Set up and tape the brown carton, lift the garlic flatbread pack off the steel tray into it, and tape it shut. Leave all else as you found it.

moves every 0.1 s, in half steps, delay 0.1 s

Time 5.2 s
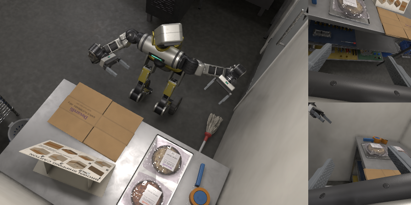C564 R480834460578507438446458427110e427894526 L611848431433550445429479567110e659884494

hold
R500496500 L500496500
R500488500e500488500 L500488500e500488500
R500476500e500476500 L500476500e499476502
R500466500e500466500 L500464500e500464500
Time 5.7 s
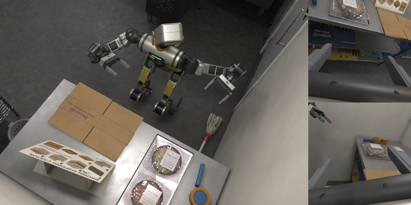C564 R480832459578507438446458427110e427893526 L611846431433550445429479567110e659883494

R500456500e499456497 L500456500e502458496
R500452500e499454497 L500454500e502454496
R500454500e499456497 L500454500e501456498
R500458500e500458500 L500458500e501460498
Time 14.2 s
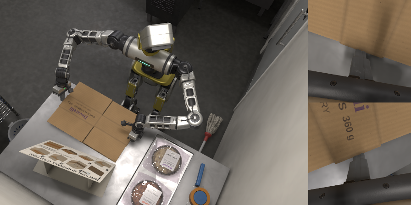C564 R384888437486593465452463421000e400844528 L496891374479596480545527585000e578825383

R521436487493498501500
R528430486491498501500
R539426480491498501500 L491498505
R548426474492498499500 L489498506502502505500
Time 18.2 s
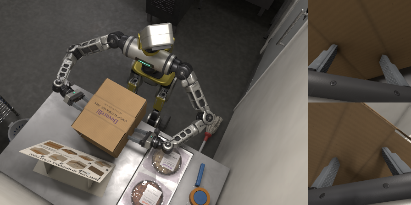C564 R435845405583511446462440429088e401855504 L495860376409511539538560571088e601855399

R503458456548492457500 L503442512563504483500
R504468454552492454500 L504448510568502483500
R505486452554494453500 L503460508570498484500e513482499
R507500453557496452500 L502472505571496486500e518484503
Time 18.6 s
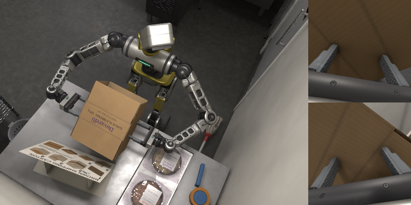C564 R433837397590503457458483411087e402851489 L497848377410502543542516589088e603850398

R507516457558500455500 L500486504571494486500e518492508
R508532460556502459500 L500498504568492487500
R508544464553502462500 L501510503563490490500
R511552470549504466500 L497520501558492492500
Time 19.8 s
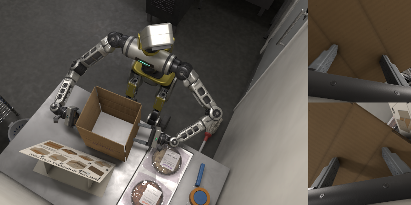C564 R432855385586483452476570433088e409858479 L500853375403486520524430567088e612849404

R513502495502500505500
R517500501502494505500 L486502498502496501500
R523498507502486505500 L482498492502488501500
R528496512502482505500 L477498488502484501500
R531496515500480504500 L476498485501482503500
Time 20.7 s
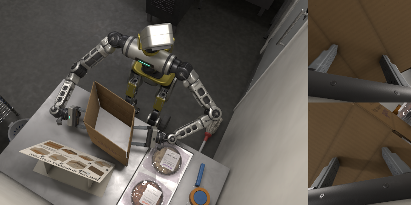C564 R438855391595483472491570430088e411856474 L496853369401486499509429570088e612852406

R505500493500504504500 L496498509501506503500
R493500482501516503500 L509498521499518502500
R482500475501524503500 L515500526500526500500
R480502474503528503500 L516502529502528501500
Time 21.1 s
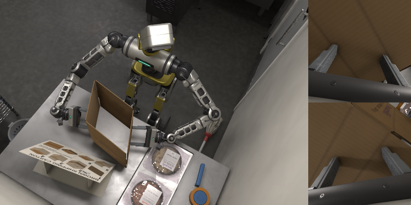C564 R438854390594484471490570429088e411856474 L495852369401486500510430570088e612853406

R484504476501526503500 L513502527502526501500
R489506480501520503500 L511504526502522501500
R491506485501514503500 L512506518502516501500
R490502494501508503497 L513506510500510500497
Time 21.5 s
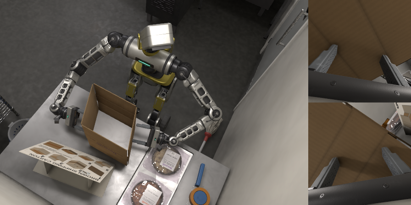C564 R434855386588484455478570433088e409858479 L499852374402486517522430568088e612850405

R485496500500504506500 L515500500496506498500
R479484504496502514479 L517488490492504494479
R483458504488498529500 L513464486473506487500
R490436502481494546478 L505442483453506478479
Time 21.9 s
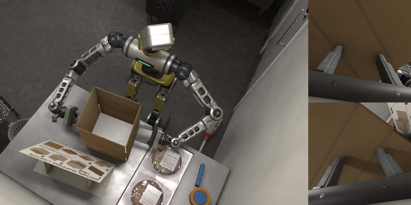C564 R430854386587488452472568433064e408856480 L503852374403488522524431569064e613848404

R491424501479494556500 L501428481444506474500
R491422501477494560479e474420489 L500428480444508472479
R490420498475492559500 L501428477444508472500
R488420497476492557479 L501428477444506474478
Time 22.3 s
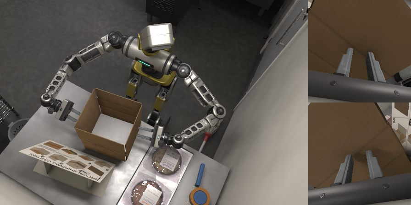C564 R428838386588516456453541422021e402842478 L503837370405516527518459589022e612836399

R488422497478494558500 L502426475444506474500
R488426497479494554500 L502430475447506476500e470446474
R492454499486496533500 L502456486468504484500
hold
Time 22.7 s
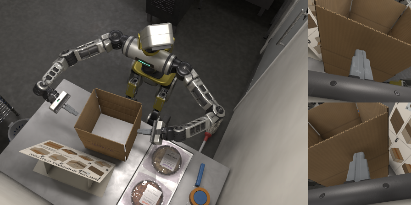C564 R425821385578544455448504415000e401825474 L504821365412544518518496598000e606825393

hold
hold
R500500500500500500500
hold
hold
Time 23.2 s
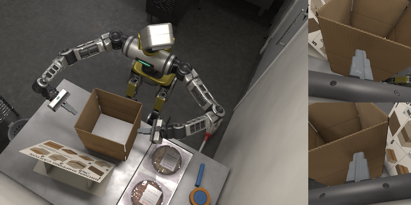C564 R425819385575547454448500414000e401824474 L504820364413547517519499598000e605823393

L499500502
hold
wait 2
R503500493500496500500 L500500504498498499500
R507500488500494500500 L498500510498496499500
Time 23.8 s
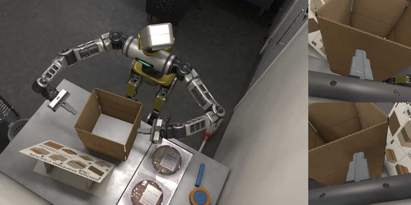C564 R425819385576547454448500414000e401824474 L504820364413547517519499598000e605823393

R520500484500494500500 L482500512
R532500485 L463502515501502498500
R542502483501500503500 L448504520500504496500
R552506480504500506500 L441508521498502490500
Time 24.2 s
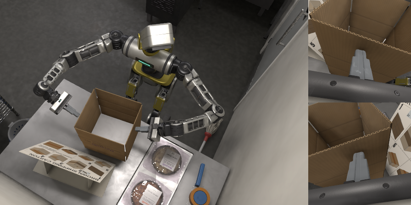C564 R429819382577547457452500412000e403823469 L500820367414548516518500598000e604823392

R556512480505500509500 L439518522497500486500
R558520481503500508500 L439528520497500486500
R555528482505500509500 L446538521497500486500
R548536483505500509500 L454546517497500486500
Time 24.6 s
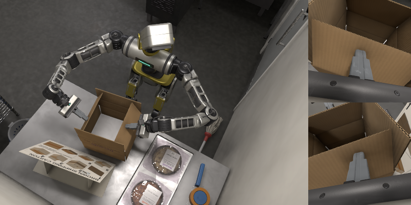C564 R441822378574552458451500413000e405823466 L487823371418556516519500598000e594821387

R543542486505500509500 L461554514498500484500
R538548488505500509500 L469558511498500484500
R530552491506498507500 L479560509497502486500
R524554490504498506500 L487558505498500488500
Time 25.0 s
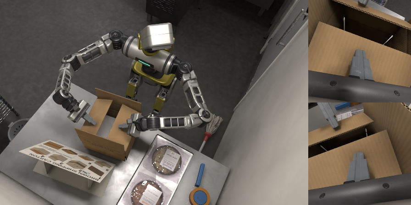C564 R449830375570559460451499413000e407825464 L479833374426565514519500598000e586820384

R521550491 L493544501499500491500
R525542491499500497500 L498528499499500493500
R541524485493500486500 L501516498
R554508479489500476500
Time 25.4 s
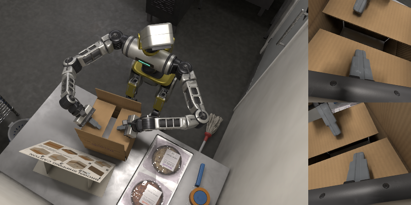C564 R455840374569561461452499412000e408829463 L477842375430570513519500598000e583822384

R559502479490500478500
R554502479491502485500 L503498499501500503500
R549502482495502491500 L504470500503504512500e516496503
R543506486e513502484 L512440503507508525513
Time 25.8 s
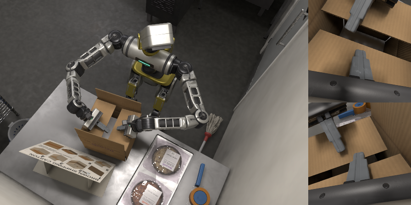C564 R467840369577547457451500413000e411836461 L477842375430570513519500598000e583822384

R528506490e506494490 L540434504508508532500
Re503502497 L567442506509508534526
L581452513509508536500
L583458520509508536516
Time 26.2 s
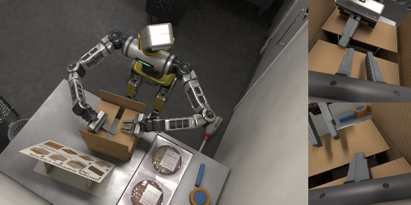C564 R472840367578546457451500413000e413835458 L485829376417552521524500597026e595824387

L579468529511508535500
L572474539511508535507
L562480548512508533500
L552484557510506532500
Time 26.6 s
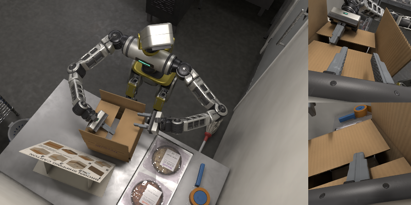C564 R472840367578546457451500413000e413835458 L502822383408527528530500596049e614829399

L539488562511504531500
L529492560510502528500
L516496539506502518500
hold
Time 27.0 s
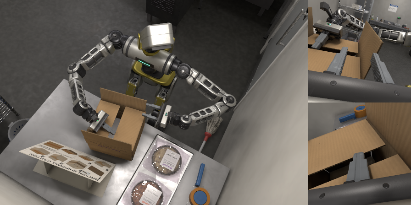C564 R473840367578546457451500413000e413835458 L512819396405502532532500595049e627827412

L500500500
hold
L497500501501500498494
L485500511500496500500
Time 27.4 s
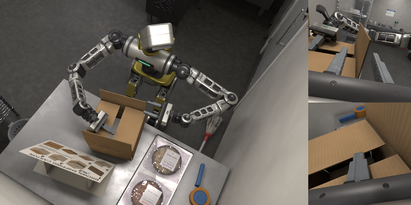C564 R473840367578546457451500413000e413835458 L512819397405500532532500595049e628826414

L471500523500494500492
L470500524500492500500
L474500520500492500483
L485500511
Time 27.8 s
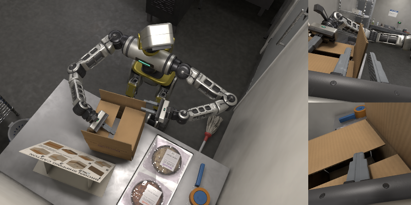C564 R473840367578546457451500413000e413835458 L508818401404500528528500596035e627827412

L495500502502500501482
hold
L499502497503500499500
L497504488518500494500
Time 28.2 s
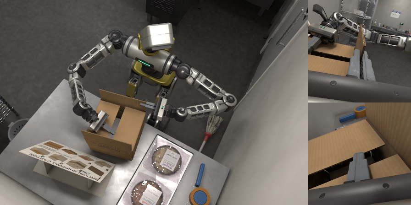C564 R473840367578546457451500413000e413835458 L506818402404500527527500596003e626827412

L491506475537500490500
L490508468547500487500
L491512466549500486500
R494498500 L491516466549500486500
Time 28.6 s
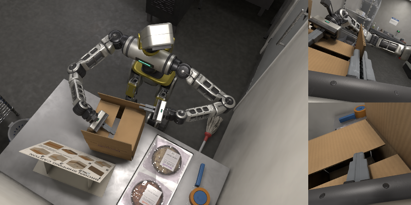C564 R473840367578546457451500413000e413835458 L504819398404500526526478594003e624829409

R493486501500500500500 L490520468549500486500
R495460502503502503500 L490524468552500485500
R498440504507506509500 L491526470552500485500
R506422500512514518500 L492530473549500486500e489504489
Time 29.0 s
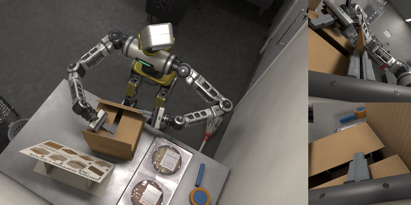C564 R473836368577547457451500413000e413833458 L502822391404500526522443579003e621831406

R507412494516526524500 L493534475552500485500e488500488
R491408481519540523500 L493536480552500485500
R473408467520552519500 L494536482549500486500
R468418452517554516500 L495534485542500487500
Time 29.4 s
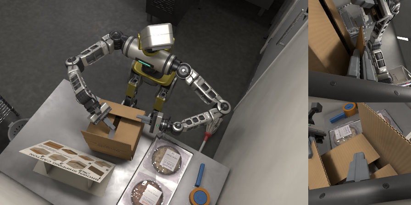C564 R472818366559563450435501424000e415813454 L501828386404500526515417553003e618832404

R475436440512546512500 L497528488535500489500
R492468436506526507500 L497520492522500494500
R507494436
R512504436500502500500 L500504500503500499500
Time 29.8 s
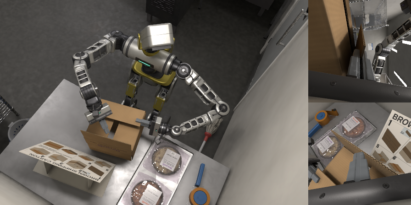C564 R468804354535573441414500448000e430796448 L500833383404500526509405531003e617833402

R516516442 L500504500
R520544457
R521562476
R518556503
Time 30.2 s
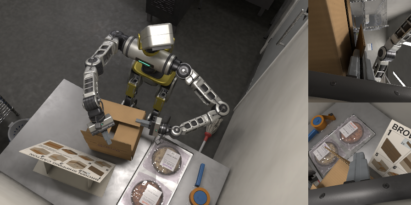C564 R472808342535573441414500449000e445796440 L500833383404500526509405530003e617833402

R516538529496498498500
R518522549494496498500
R522524557496496498500
R523528558497496497500
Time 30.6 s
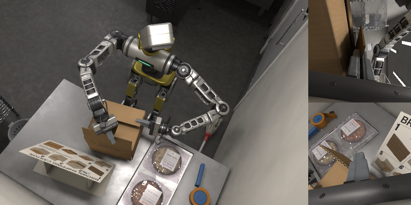C564 R475814348536570439414499449000e433802444 L500833383404500526508405530003e617833403

R523532558495494496500
R524538551495494496500
R521540543495496496500
R518542536495496496500
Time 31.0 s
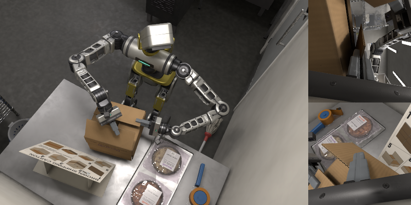C564 R479819360540567437416499446000e420806452 L500833383404500527508405530003e617833402

R515540530495496496500e474518521
R515536526493500495500
R518522525490508494518
R521504526487520490500
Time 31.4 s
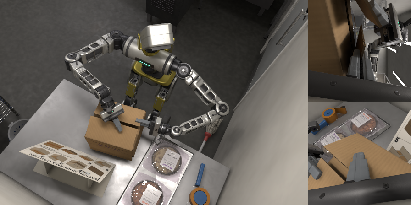C564 R482827367542562433416499446000e414810457 L500833384404500527509405530003e617833402

R522488531487522490540
R519486536492512494540
R512496533498504499518
R508512523
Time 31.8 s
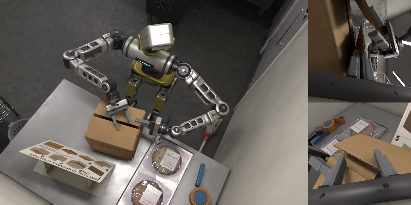C564 R486826374536553423409500457057e411809461 L500833384404500527509405530003e617833402

R502522510 L500502496500498500516
R501522503
R500516500 L500496496500498500524
L501486498
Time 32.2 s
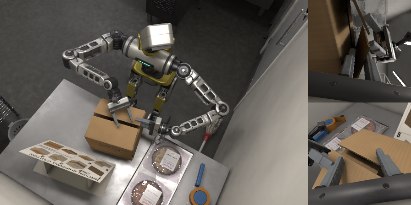C564 R487828377536552423409499458065e410810461 L500833383404500527508405530019e617833402

L507490494
R499510497 L521492491
L538496488
L553500483
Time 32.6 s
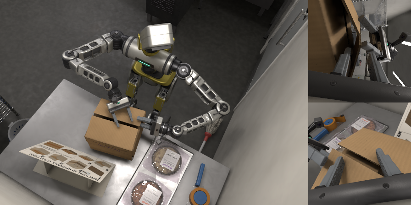C564 R487829377536552423409500457065e410811461 L502831383404500527508405530035e618832403

R501514498500502500500 L555498484494500498500
R502524496498508499500 L543494490481504490500
R503532497496510498497 L528488495468506482500
R503534497496512498500e504520491 L519484495462506477500
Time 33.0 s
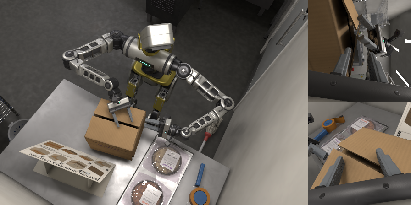C564 R487830377534551421408499460066e410812461 L513830380404505527505407536035e623828408

R503534497494512498497e506520490 L517484496458506476500
R504534495494512498500 L517484496456506475500
R503530497497510497500 L513486495464506478500
R503520499 L506492496481504488500
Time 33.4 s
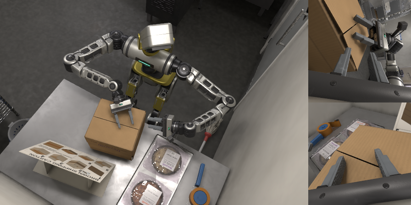C564 R488836376529545416405500468060e411817459 L517826379408531526492423563035e623825408

R501512498
hold
R499510497
L513508486497494497504
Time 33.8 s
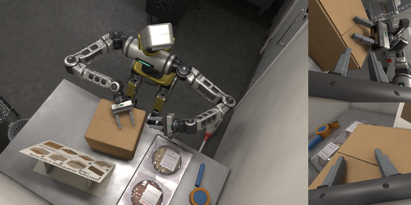C564 R489837376527544415405500470060e411819459 L518825379411538524489429570035e623824407

L548528453491482485500
L579544425487470475504
L592550415486466472500
L593548413486466472505
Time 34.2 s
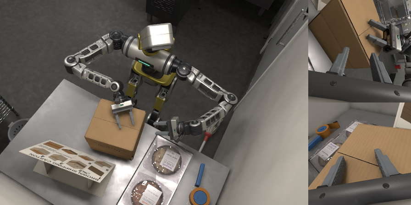C564 R489837376527544415405500470060e411819459 L528831370413548511473435571044e626822412

L593548413484466471500
L593548413484466471505
L592548415484466471500
L594548416484466471504
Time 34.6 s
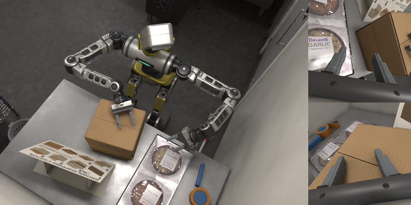C564 R489837376527544415405500470060e411819459 L549841351426565483443453567054e630821418

L597546415484466471500
L597544415484466471500
L597546415484464471500
L596546417484464471503
